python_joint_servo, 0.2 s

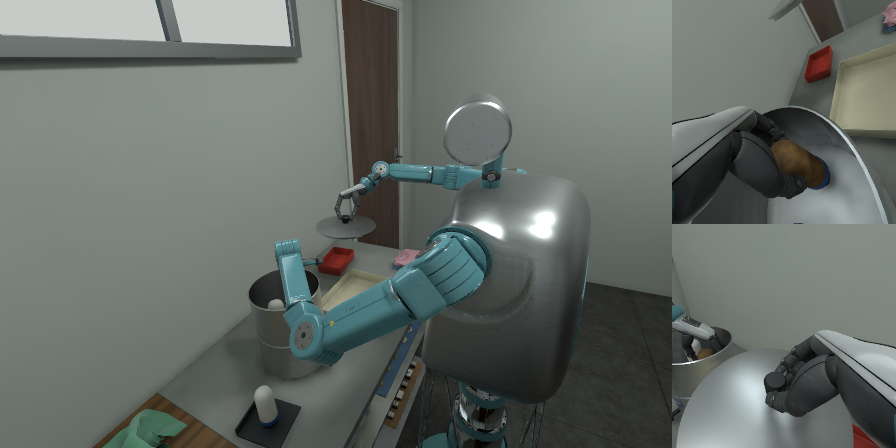R joints 78 49 -69 82 108 -50 9, 570 -177 370, -16 58 -80, 92 37 9, 22, tips 15 27 124, 21 67 125, 4 60 125. L joints 51 25 -42 88 46 -72 3, 565 129 234, 0 0 -100, -82 58 0, 47, tips 15 -16 124, 21 -79 126, 4 -78 125. Torso joints 399. Base. Camera -117 722 851, 58 -71 -41, -79 -60 -9
right.servo_j([1.358, 0.864, -1.205, 1.426, 1.892, -0.880, 0.164])
right.gripper.move(0.022)
right.move_thumb(0.015, 0.027, 0.124)
right.move_index(0.021, 0.067, 0.125)
right.move_middle(0.004, 0.060, 0.125)
left.servo_j([0.888, 0.442, -0.726, 1.538, 0.807, -1.265, 0.056])
left.gripper.move(0.047)
left.move_thumb(0.015, -0.016, 0.124)
left.move_index(0.021, -0.079, 0.126)
left.move_middle(0.004, -0.078, 0.125)
torso.move(0.399)
base.move(0.000, 0.000, 0.000)

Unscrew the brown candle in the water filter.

right.servo_j([1.359, 0.865, -1.205, 1.426, 1.893, -0.881, 0.164])
right.gripper.move(0.007)
right.move_thumb(0.016, 0.036, 0.122)
right.move_index(0.021, 0.061, 0.124)
right.move_middle(0.004, 0.058, 0.124)
left.servo_j([0.870, 0.428, -0.726, 1.578, 0.695, -1.298, 0.217])
left.gripper.move(0.042)
left.move_thumb(0.015, -0.015, 0.124)
left.move_index(0.021, -0.074, 0.126)
left.move_middle(0.004, -0.073, 0.125)
